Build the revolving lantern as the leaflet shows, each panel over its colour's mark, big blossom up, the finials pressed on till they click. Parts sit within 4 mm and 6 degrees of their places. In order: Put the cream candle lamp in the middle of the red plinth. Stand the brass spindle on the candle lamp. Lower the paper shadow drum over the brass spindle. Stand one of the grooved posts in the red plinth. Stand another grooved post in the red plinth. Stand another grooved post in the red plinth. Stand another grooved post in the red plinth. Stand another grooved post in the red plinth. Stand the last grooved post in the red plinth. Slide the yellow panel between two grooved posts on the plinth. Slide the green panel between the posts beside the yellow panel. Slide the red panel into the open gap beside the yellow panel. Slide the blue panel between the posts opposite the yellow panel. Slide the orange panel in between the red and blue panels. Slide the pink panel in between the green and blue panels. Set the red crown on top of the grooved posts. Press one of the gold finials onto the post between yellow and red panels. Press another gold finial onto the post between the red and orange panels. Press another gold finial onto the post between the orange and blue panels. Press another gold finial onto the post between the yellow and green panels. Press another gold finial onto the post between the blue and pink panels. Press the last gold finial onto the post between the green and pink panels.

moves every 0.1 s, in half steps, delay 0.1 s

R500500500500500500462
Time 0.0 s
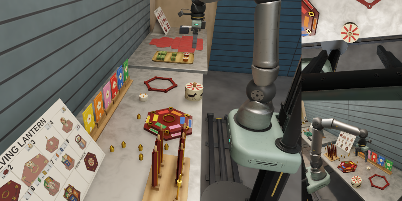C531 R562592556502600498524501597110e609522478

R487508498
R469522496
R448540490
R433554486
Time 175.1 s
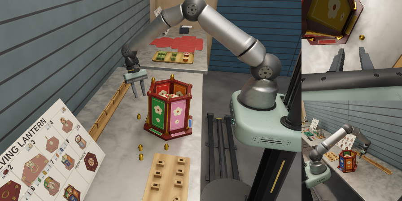C531 R488647504524594474409512459032e548539501

R482558462488468508500
R489536470493480507500
R494516484
hold
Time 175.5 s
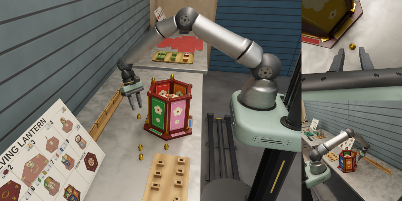C531 R485659497525592471420503440032e542551503

R500500500500500500500
hold
R500502500
R504514496
R510528493
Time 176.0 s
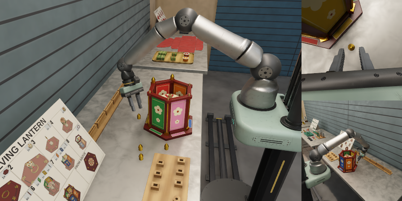C531 R485659496525592471420503440032e541551503

R510538491
R508540490
R506534492
R503524497
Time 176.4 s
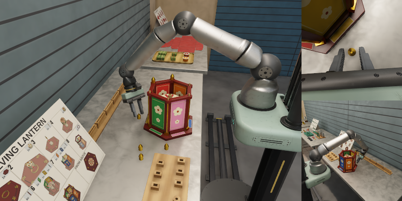C531 R487667494525592471420503440032e540554503

R501512499
hold
hold
R500500500500500500468
hold
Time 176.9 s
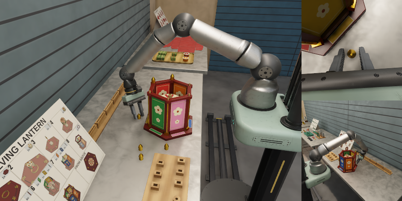C531 R487670494525592471420503440032e539556503

hold
hold
R499488501
R499466501
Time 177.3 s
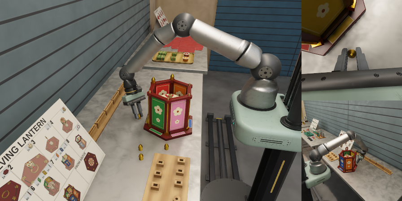C531 R487670494525592471420503440018e539556503

R497450500
R496448498
R497462497e508478490
Re502490493
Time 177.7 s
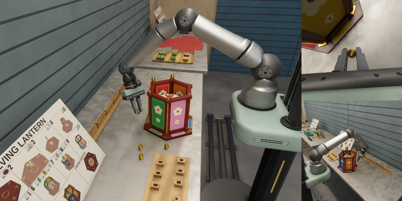C531 R486661494525592471420503440018e542551502

R500496500
R500500503
hold
R494488503500502500500
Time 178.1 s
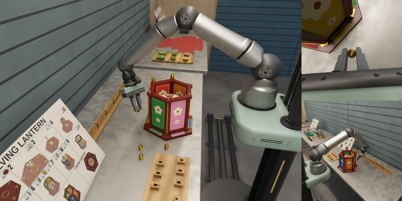C531 R486658494525592471420503440018e542549502

R486466505500504500500
R484442509500506500500
R488426508500506500500
R501416501500506500500
